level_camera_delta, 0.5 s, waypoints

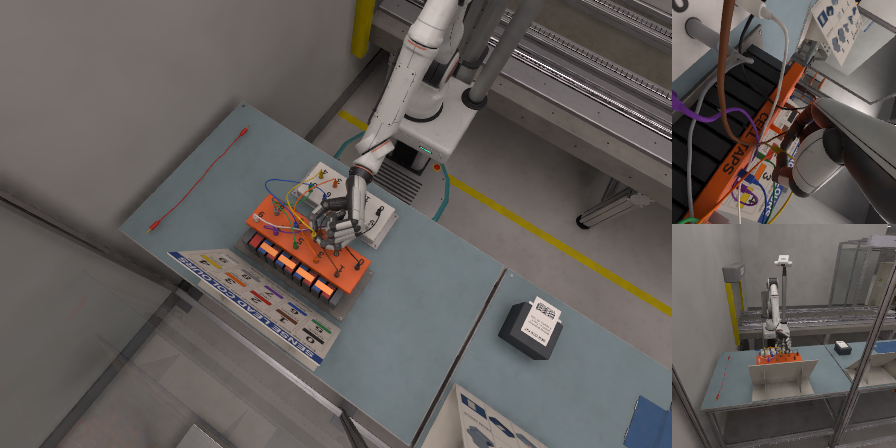R -13 935 310, -88 19 -44, 46 10 -88, 0, tips 25 51 155, 27 77 157, 9 64 89, -14 62 79, -31 60 72. Base. Camera 1113, 5 94 35, 100 -5 0

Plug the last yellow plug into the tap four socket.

R517505502501499500500t500509496i502491495m500500500r499500499l501500500
